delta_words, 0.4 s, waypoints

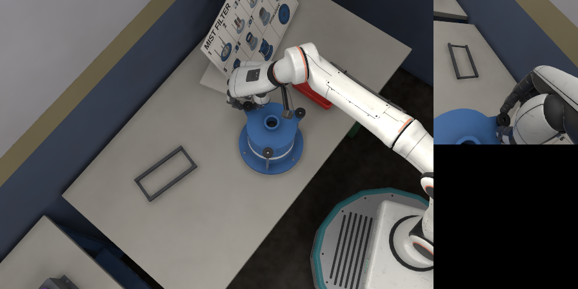R -23 1254 532, 0 100 0, -98 0 21, 9, tips 16 46 176, 25 90 178, 10 63 99, -14 59 88, -31 58 80. Camera 2308, -9 95 31, 100 9 0

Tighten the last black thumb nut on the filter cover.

R right 0 tipaway 0 open 6t504495499i498504499m500500499r500500500l500500500
